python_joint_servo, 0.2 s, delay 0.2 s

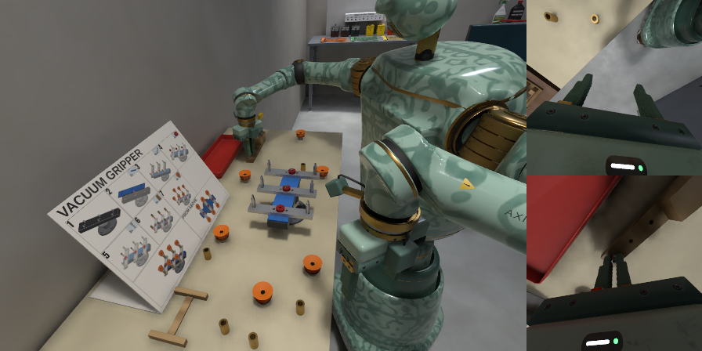R joints 87 67 -86 104 -128 101 63, 470 -370 38, 0 -1 -100, -84 -54 0, 9. L joints 117 82 -92 129 145 -124 13, 361 356 182, 0 -1 -100, -98 -22 0, 74. Torso joints 285. Base. Camera 545 597 566, -10 -83 -55, -98 17 -7
right.servo_j([1.514, 1.173, -1.505, 1.819, -2.240, 1.757, 1.105])
right.gripper.move(0.009)
left.servo_j([2.038, 1.432, -1.608, 2.245, 2.524, -2.163, 0.230])
left.gripper.move(0.074)
torso.move(0.285)
base.move(0.000, 0.000, 0.000)

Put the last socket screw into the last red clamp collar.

right.servo_j([1.599, 1.178, -1.497, 1.854, -2.237, 1.864, 1.011])
right.gripper.move(0.000)
left.servo_j([2.038, 1.433, -1.609, 2.244, 2.523, -2.162, 0.228])
